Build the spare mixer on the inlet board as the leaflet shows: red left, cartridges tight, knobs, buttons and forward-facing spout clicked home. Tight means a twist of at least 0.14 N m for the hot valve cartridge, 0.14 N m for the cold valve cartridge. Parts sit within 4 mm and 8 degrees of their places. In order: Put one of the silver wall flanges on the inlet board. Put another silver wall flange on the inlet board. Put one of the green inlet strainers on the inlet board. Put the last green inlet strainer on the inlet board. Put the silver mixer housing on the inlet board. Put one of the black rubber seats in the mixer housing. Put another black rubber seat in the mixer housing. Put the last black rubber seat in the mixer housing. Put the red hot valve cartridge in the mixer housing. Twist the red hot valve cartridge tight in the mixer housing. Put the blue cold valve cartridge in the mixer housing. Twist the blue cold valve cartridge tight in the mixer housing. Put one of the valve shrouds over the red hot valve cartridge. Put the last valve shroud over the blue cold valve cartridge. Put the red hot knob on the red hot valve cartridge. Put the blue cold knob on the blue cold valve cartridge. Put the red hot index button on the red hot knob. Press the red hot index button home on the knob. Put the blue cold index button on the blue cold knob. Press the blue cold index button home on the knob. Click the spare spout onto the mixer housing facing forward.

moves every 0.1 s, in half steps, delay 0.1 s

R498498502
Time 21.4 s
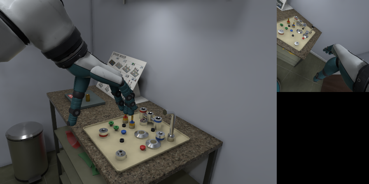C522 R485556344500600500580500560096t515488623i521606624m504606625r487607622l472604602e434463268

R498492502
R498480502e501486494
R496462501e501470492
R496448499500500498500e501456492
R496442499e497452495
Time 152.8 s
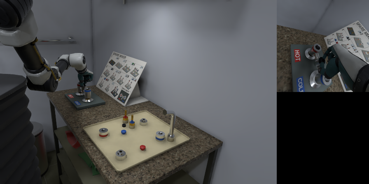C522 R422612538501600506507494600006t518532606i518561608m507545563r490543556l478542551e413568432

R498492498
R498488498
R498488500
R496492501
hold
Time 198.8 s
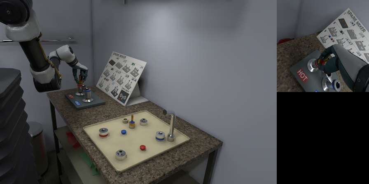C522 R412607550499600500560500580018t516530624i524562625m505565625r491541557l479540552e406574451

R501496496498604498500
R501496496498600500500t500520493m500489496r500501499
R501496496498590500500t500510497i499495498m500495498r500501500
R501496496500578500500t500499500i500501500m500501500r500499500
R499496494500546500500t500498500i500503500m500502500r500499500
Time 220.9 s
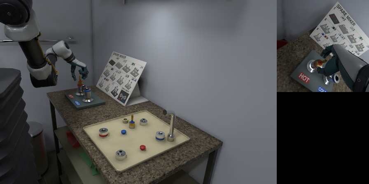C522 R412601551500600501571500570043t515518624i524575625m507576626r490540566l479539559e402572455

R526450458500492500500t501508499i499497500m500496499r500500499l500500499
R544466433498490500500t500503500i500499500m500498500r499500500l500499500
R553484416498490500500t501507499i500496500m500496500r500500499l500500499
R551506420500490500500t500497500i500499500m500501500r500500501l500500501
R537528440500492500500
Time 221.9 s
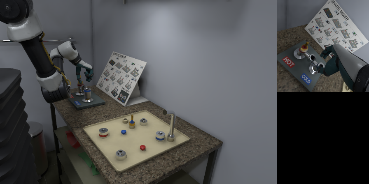C522 R425600530500600500563500578038t515520624i524573625m507574625r490540566l478539560e422580436

hold
hold
B500500498
B500500490
B500500478
R498496498 B500500464
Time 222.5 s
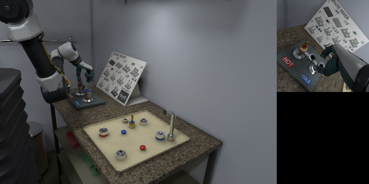C522 R428601529500600500564500577038t515520624i524573625m507574625r490540566l478539560e423580435

B500500453
B500500443
B500500434
B500500427
B500500423
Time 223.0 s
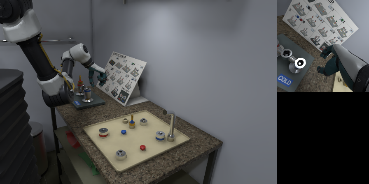C522 R454601514500600500578500562038t515520624i524573625m507574625r490540566l478539560e431580421

B500500421
B500500421
B500500422
B500500427
B500500434
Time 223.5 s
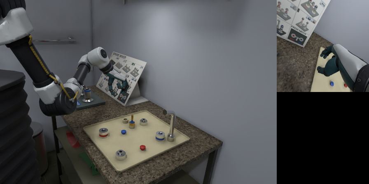C522 R482601488500600500591500540038t515520624i524573625m507574625r490540566l478539560e436580406

B500500441
B500500451
B500500463
B500500476
B500500488
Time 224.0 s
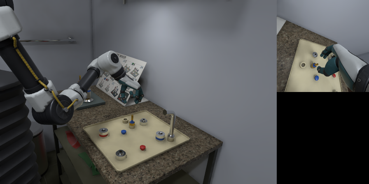C522 R499601463500600500598500522038t515520624i524573625m507574625r490540566l478539560e437580392

hold
hold
R497512504500498500500 B500500500
R499528508
R497538508500498500500
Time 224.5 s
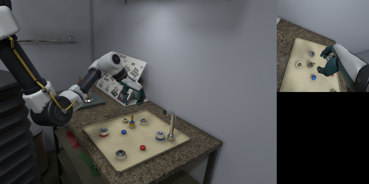C522 R500602460500600500598500520038t515520624i524573625m507574625r490540566l478539560e437580390

R497536506500498498500
R497528504
R498516502
R498504500
hold
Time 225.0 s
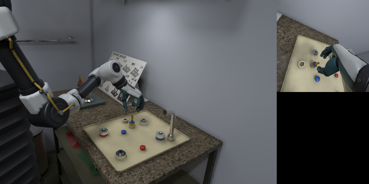C522 R500610461500600500598500521038t515520624i524573625m507574625r490540566l478539560e434581390

hold
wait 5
R500496502
hold
hold
hold
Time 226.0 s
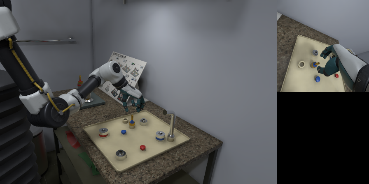C522 R500610462500600500598500521038t515520624i524573625m507574625r490540566l478539560e435581390

R496510497500504500500
R496524497500508500500
R496542497500508500500
R498552500500506500500
R498554500
R498544500
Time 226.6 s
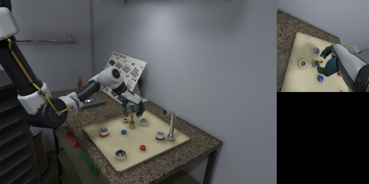C522 R500619461500600500599500516038t515520624i524573625m507574625r490540566l478539560e432582390

R498530500
R498520500
R498510500
R498506500
hold
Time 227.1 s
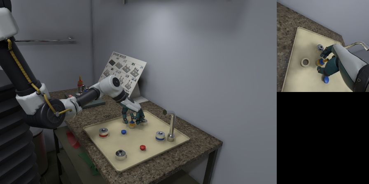C522 R500627461500600500599500516038t515520624i524573625m507574625r490540566l478539560e431582390

hold
Rt500504500i500496500m500496500
hold
Rt500504500i500496500m500496500
Rt500503500i500496500m500496500
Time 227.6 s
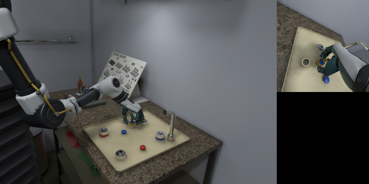C522 R500628461500600500599500516033t515523624i524570625m507571625r490540566l478539560e431582390

Rt500503500i500496500m500496500
Rt500503500i500496500m500496500
Rt500503500i500496500m500496500
Rt499500500i500495500m500495500
R496498499t500504499i500498499m500498499r500500499
R496498499t501512497i499496498m499495498r500500497l501500498
